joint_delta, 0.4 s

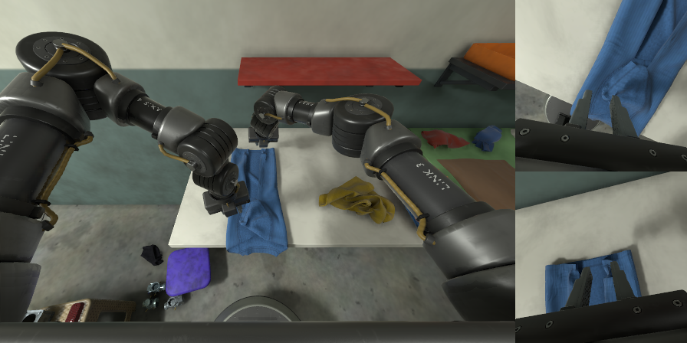R joints 89 -3 -104 51 -58 -18 -38, 742 -20 882, 54 3 -84, 4 -100 -1, 30. L joints 104 9 -111 127 -68 -9 43, 408 74 892, 15 -6 -99, 29 -95 10, 29. Torso joints 698. Base. Head 0 49. Camera 128 -1 1391, 66 0 -75, 0 -100 0

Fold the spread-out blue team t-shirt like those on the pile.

R503502502504495500502500 L505502503498498508505500 B500500500
